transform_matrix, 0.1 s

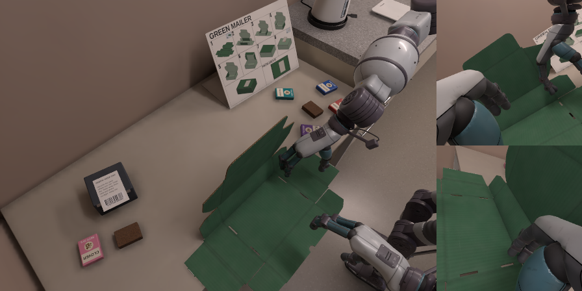R 472 367 866, -10 5 -99, 66 75 -3, 92, tips 21 1 154, 30 115 155, 6 114 155. L 295 530 917, 54 0 -84, -84 -2 -54, 100, tips 21 3 153, 30 -117 155, 6 -118 154. Base. Camera 352 897 1628, 40 -43 -81, -72 -69 0
right matrix: -0.745 0.659 -0.103 0.472 0.658 0.751 0.050 0.367 0.110 -0.030 -0.993 0.866; gripper: 0.092; thumb: 0.021 0.001 0.154; index: 0.030 0.115 0.155; middle: 0.006 0.114 0.155
left matrix: 0.013 -0.843 0.537 0.295 -1.000 -0.017 -0.002 0.530 0.011 -0.537 -0.843 0.917; gripper: 0.100; thumb: 0.021 0.003 0.153; index: 0.030 -0.117 0.155; middle: 0.006 -0.118 0.154
base: 0.000 0.000 0.000

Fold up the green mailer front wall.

right matrix: -0.838 0.539 -0.083 0.480 0.540 0.842 0.012 0.390 0.076 -0.034 -0.996 0.861; thumb: 0.021 0.002 0.153; index: 0.030 0.115 0.154
left matrix: -0.013 -0.796 0.605 0.302 -1.000 0.001 -0.020 0.519 0.015 -0.605 -0.796 0.908; gripper: 0.095; thumb: 0.021 0.000 0.154; index: 0.030 -0.116 0.155; middle: 0.006 -0.116 0.154
